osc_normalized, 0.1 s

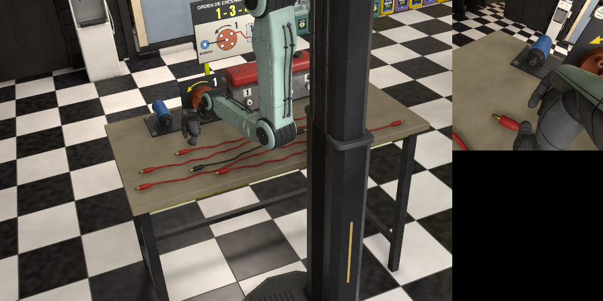R 298 -425 48, 29 4 -96, 14 -99 0, 15, tips 23 32 129, 23 81 130, 8 52 89, -13 48 80. Base. Camera 458 1224 1074, -15 -82 -55, -97 24 -9

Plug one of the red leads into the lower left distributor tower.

[0.037, 0.012, -0.051, 0.000, -0.001, -0.007, 0.73, 0.000, 0.000, 0.000, 0.000, 0.000, 0.000, 0.000, 0.000, 0.000, 0.000, 0.000, 0.000, 0.000, 0.000, 0.000]
